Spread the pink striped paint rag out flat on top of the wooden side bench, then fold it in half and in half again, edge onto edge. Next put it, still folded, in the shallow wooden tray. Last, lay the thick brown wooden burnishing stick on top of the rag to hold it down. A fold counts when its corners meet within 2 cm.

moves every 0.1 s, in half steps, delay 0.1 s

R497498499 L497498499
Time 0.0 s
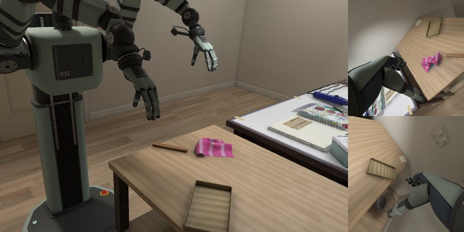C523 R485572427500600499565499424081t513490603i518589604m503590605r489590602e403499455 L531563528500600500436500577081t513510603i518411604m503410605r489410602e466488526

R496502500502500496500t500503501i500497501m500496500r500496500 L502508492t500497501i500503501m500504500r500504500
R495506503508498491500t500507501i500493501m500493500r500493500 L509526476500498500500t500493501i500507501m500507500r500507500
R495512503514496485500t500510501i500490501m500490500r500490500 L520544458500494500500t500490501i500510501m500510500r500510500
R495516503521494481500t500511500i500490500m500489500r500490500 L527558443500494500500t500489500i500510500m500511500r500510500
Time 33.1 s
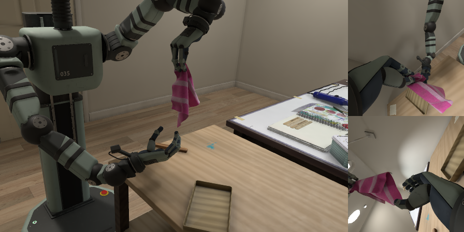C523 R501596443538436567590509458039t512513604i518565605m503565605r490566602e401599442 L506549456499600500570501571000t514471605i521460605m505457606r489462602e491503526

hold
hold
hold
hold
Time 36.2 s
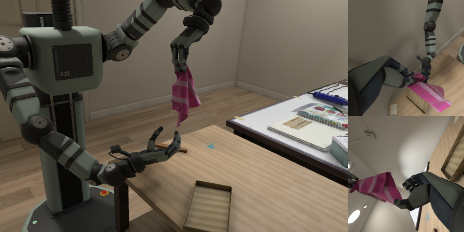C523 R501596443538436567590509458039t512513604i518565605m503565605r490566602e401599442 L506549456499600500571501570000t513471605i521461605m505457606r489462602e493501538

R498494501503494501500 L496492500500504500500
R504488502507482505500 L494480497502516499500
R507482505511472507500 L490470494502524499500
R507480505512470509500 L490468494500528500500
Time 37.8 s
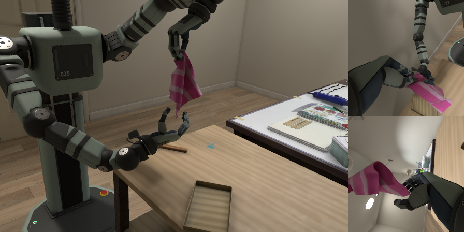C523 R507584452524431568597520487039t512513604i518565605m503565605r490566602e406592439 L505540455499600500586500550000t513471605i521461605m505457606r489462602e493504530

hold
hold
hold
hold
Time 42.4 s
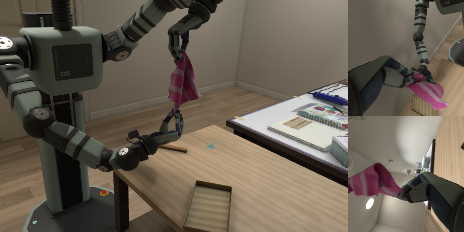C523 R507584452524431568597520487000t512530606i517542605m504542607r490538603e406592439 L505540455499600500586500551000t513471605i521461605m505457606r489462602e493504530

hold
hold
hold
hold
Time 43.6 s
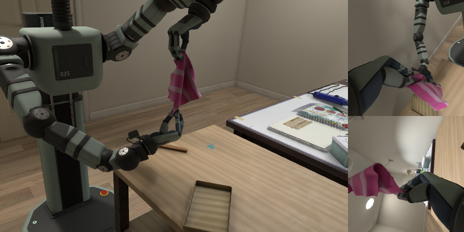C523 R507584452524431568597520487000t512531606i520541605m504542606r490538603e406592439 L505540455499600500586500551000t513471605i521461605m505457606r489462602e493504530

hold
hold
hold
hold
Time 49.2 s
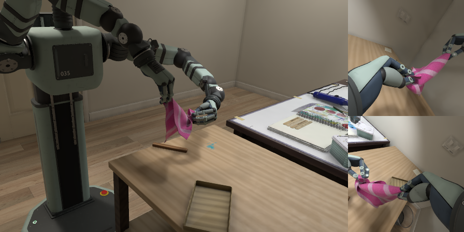C523 R499569446517597519574500433000t512531605i520541605m504542606r490538603e405497462 L522593469417517448447500585000t512471605i521461604m505457607r489462602e512566575

Lt501513499i499477501m498481499r499473502
Lt501518499i500478500m500483499r499477500
Li500481499m500485499r501488498
Lt500508500i499491500m500493500r501496498
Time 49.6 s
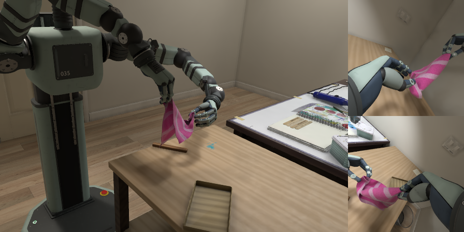C523 R499569446517597519574500433000t512531605i520541605m504542606r490538603e405497462 L522593469417517448447500585017t513475604i518447606m504444606r488442604e512566575

hold
hold
hold
Lt500499500i500501500
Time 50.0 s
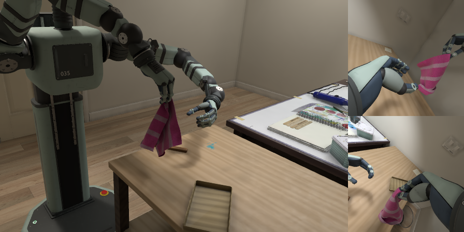C523 R499569446517597519574500433000t512531605i520541605m504542606r490538603e405497462 L522593469417517448447500585041t513487604i517434606m503434605r489435602e512566575

hold
hold
hold
hold
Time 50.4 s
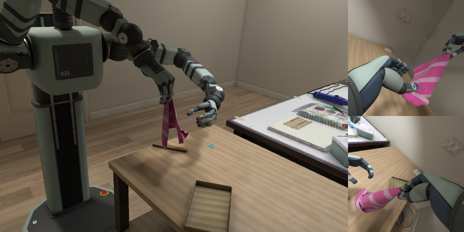C523 R499569446517597519574500433000t512531605i520541605m504542606r490538603e405497462 L522593469417517448447500585040t513487604i517435606m503434605r489435602e512566575

L504506507498500501500
L511516515495498507500
L518520519493494511500
L519520521493494511500
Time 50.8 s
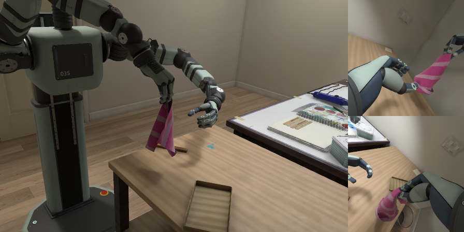C523 R499569446517597519574500433000t512531605i520541605m504542606r490538603e405497462 L523594470417514447446500584039t513487604i517435606m503434605r489435602e511567575

L518518519493496508500
L516518516493496508500
L508510509
L502502503
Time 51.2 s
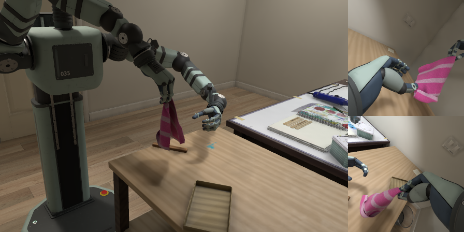C523 R499569446517597519574500433000t512531605i520541605m504542606r490538603e405497462 L528598473418507444444500583039t513487604i517435606m503434605r489435602e510571575

L498498501498500501500
hold
hold
hold
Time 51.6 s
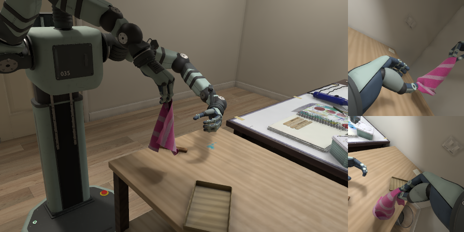C523 R499569446517597519574500433000t512531605i520541605m504542606r490538603e405497462 L529599474418504443443500582039t513487604i517435606m503434605r489435602e510572575

hold
hold
hold
hold
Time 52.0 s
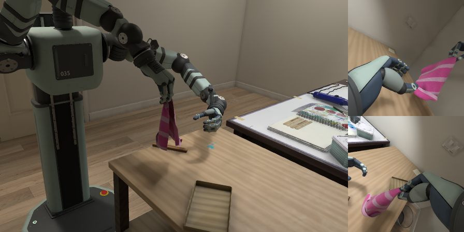C523 R499569446517597519574500433000t512531605i520541605m504542606r490538603e405497462 L529599474418504443443500582039t513487604i517435606m503434605r489435602e510572575

hold
hold
hold
hold
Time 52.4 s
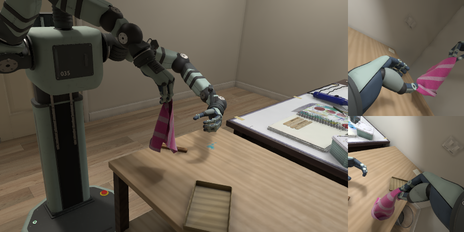C523 R499569446517597519574500433000t512531605i520541605m504542606r490538603e405497462 L529599474418504443443500582039t513487604i517435606m503434605r489435602e510572575

hold
hold
hold
hold
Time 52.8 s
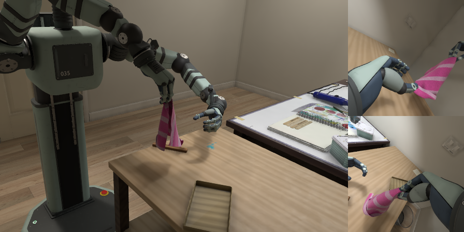C523 R499569446517597519574500433000t512531605i520541605m504542606r490538603e405497462 L529599474418504443443500582039t513487604i517435606m503434605r489435602e510572575

hold
hold
hold
hold
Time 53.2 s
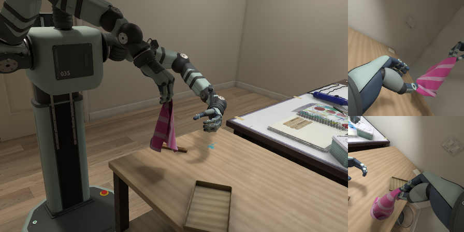C523 R499569446517597519574500433000t512531605i520541605m504542606r490538603e405497462 L529599474418504443443500582039t513487604i517435606m503434605r489435602e510572575

hold
hold
hold
hold
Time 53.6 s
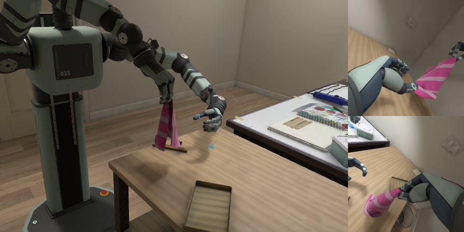C523 R499569446517597519574500433000t512531605i520541605m504542606r490538603e405497462 L529599474418504443443500582039t513487604i517435606m503434605r489435602e510572575

hold
hold
hold
hold
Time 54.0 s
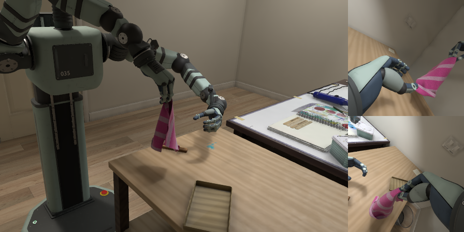C523 R499569446517597519574500433000t512531605i520541605m504542606r490538603e405497462 L529599474418504443443500582039t513487604i517435606m503434605r489435602e510572575

hold
hold
hold
hold
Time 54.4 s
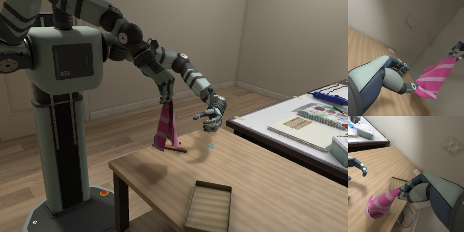C523 R499569446517597519574500433000t512531605i520541605m504542606r490538603e405497462 L529599474418504443443500582039t513487604i517435606m503434605r489435602e510572575

hold
hold
hold
hold
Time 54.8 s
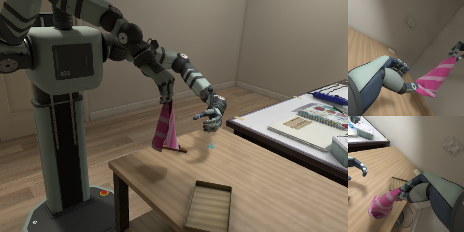C523 R499569446517597519574500433000t512531605i520541605m504542606r490538603e405497462 L529599474418504443443500582039t513487604i517435606m503434605r489435602e510572575

hold
hold
hold
hold
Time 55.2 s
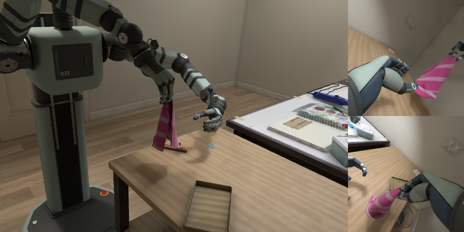C523 R499569446517597519574500433000t512531605i520541605m504542606r490538603e405497462 L529599474418504443443500582039t513487604i517435606m503434605r489435602e510572575

hold
hold
hold
hold
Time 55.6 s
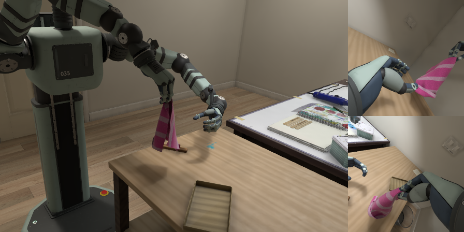C523 R499569446517597519574500433000t512531605i520541605m504542606r490538603e405497462 L529599474418504443443500582039t513487604i517435606m503434605r489435602e510572575

hold
hold
hold
hold
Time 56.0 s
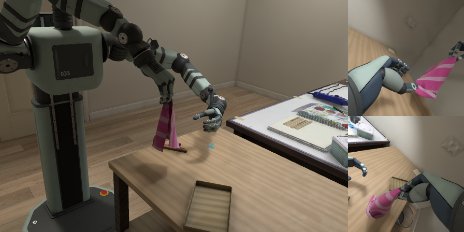C523 R499569446517597519574500433000t512531605i520541605m504542606r490538603e405497462 L529599474418504443443500582039t513487604i517435606m503434605r489435602e510572575

hold
hold
hold
hold
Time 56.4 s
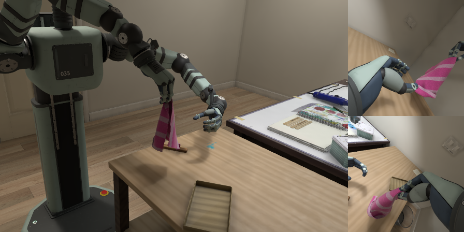C523 R499569446517597519574500433000t512531605i520541605m504542606r490538603e405497462 L529599474418504443443500582039t513487604i517435606m503434605r489435602e510572575

hold
hold
hold
hold
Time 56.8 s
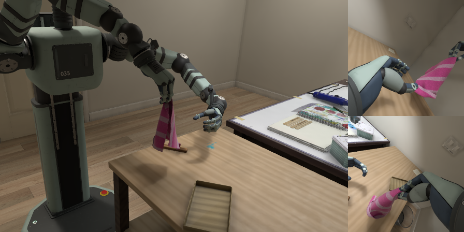C523 R499569446517597519574500433000t512531605i520541605m504542606r490538603e405497462 L529599474418504443443500582039t513487604i517435606m503434605r489435602e510572575

hold
hold
hold
hold
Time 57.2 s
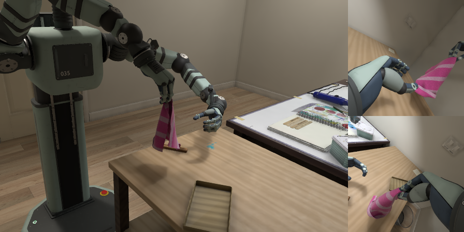C523 R499569446517597519574500433000t512531605i520541605m504542606r490538603e405497462 L529599474418504443443500582039t513487604i517435606m503434605r489435602e510572575

hold
hold
hold
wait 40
Re501510481
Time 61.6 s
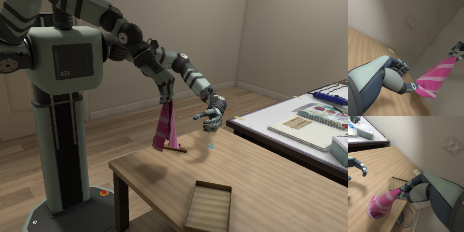C523 R499569446517597519574500433000t512531605i520541605m504542606r490538603e405497462 L529599474418504443443500582039t513487604i517435606m503434605r489435602e510572575

Re499518462
Re499524450
Re502530448
Re504534451
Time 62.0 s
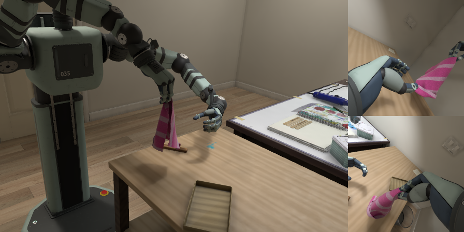C523 R499569446517597520574500433000t512531605i520541605m504542606r490538603e404500455 L529599474418504443443500582039t513487604i517435606m503434605r489435602e510572575

Re506538455
Re508540458
Re510544462
Re512546465
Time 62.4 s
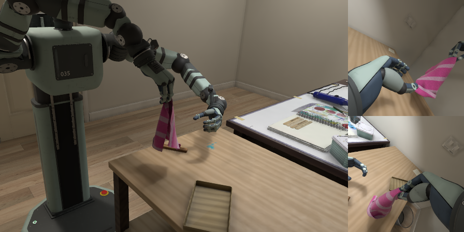C523 R499569446517597520574500433000t512531605i520541605m504542606r490538603e405507445 L529599474418504443443500582039t513487604i517435606m503434605r489435602e510572575

Re513550467
Re516552472
R494498501500492500500e508542474 L494498501
R490498503500478500500e492526474 L488496500500504500500
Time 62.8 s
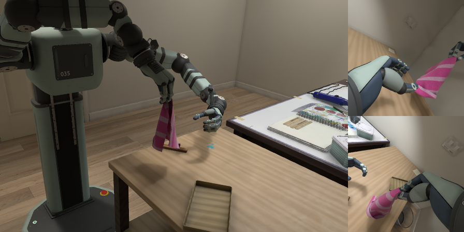C523 R499569446517597520575500433000t512531605i520541605m504542606r490538603e407517438 L529599474418504443443500582039t513487604i517435606m503434605r489435602e510572575

R488498507499466498500 L486496499500508500500
R488498507499462498500 L486496499500508500500
R488496507500462500500 L486496499500508500500
R488496507502462499500 L486496499500508500500
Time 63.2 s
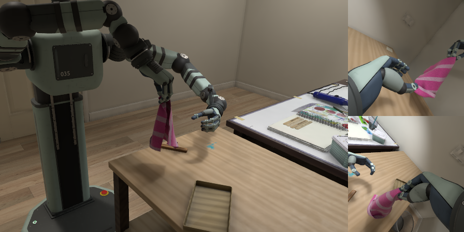C523 R497569447513597522587500450000t512531605i520541605m504542606r490538603e404520433 L527599474416504446446500584039t513487604i517435606m503434605r489435602e510572575

R488498507502464499500 L486496499500508500500
R487498505500464500500 L486496499500508500500
R487498505500464500500 L486496499500508500500
R488498507502464499500 L486498499502508499500
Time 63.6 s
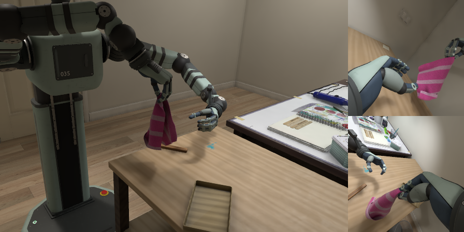C523 R495569448506597525597500476000t511531605i520540605m504542607r490538603e401521429 L524598474413503451451500587039t513487604i517435606m503434605r489435602e511572574

R488498507502462499500 L486498499501508497500
R488496507500462500500 L485496497499508498500
R488498507500462500500 L485496497500508500500
R488496507500464500500 L486498499500508500500
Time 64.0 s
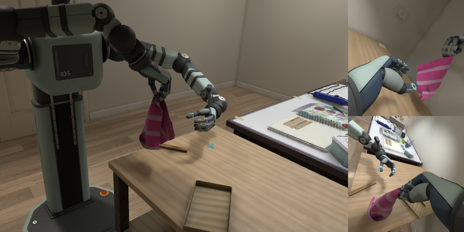C523 R493569450499597526600500503000t511531605i520540605m504542607r490538603e400522429 L521598474410504457457500590039t513487604i517435606m503434605r489435602e511572572

R487498505500464500500 L486498499500508500500
R488498507500464500500 L486496496500508500500
R486498508500464500500 L485496497500508500500
R486496508500464500500 L480496498500508500500
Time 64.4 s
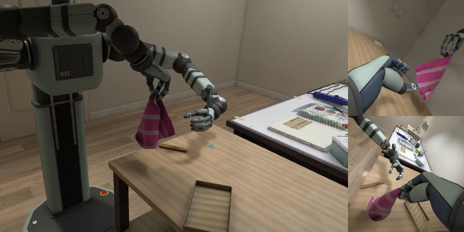C523 R491569451492597524596501530000t511531605i520540605m504543607r490538603e402522430 L519598474408504462462500592039t513487604i517435606m503434605r489435602e512571571

R487498510500464500500 L479496496500508500500
R487498510500464500500 L479496496500508500500
R488500507500462500500 L479496496500508500500
R488498507500462500500 L477496497500508500500
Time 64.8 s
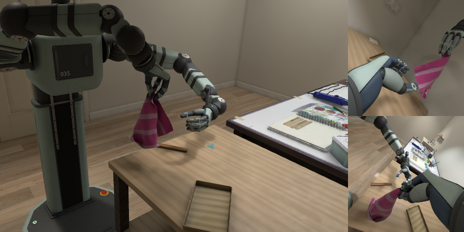C523 R489568452486597522586501551000t511532605i520540605m504543607r490538603e406520434 L516598473406504467467500594039t513487604i517435606m503434605r489435602e512571569

R486498508500464500500 L478496494500508500500
R486498508500464500500e534506531 L478496494500508500500
R486498508500464500500e534508536 L478498494500508500500
R486498508500462500500e533508534 L478498494500508500500
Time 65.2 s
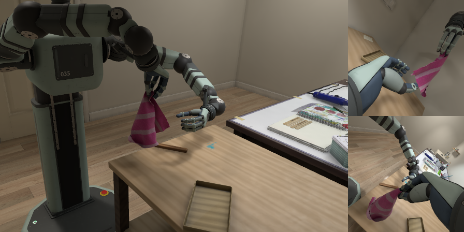C523 R486568454480597516566501575000t510532605i520540605m504543607r490538603e411520440 L511597472404503473473500596039t513487604i517435606m503434605r489435602e513571568

R486498508500464500500e529510530 L478496494500508500500
R484498509500464500500e528512528 L478496494499508498500
R484498509500462500500e528516528 L478498494499508498500
R484498509500462500500e527518526 L477496492500508500500
